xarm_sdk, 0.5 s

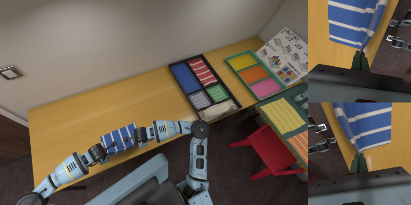R 481 -113 914, 14 0 -99, 99 0 14, 3. L 482 116 916, 14 0 -99, -99 0 -14, 3. Base. Camera 221 -51 1943, 41 -22 -89, -41 -91 4
right.set_servo_cartesian([481.3, -112.6, 914.4, 171.7, -0.2, 90.1])
right.set_gripper_position(20)
left.set_servo_cartesian([481.9, 116.0, 916.1, -171.8, 0.2, -90.0])
left.set_gripper_position(20)
base.move(0.0, 0.0, 0.0)

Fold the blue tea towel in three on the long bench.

right.set_servo_cartesian([484.0, -112.5, 912.6, 172.1, -0.1, 90.0])
right.set_gripper_position(0)
left.set_servo_cartesian([484.7, 116.2, 914.2, -172.2, 0.2, -89.9])
left.set_gripper_position(0)
base.move(89.3, 0.0, 0.1)
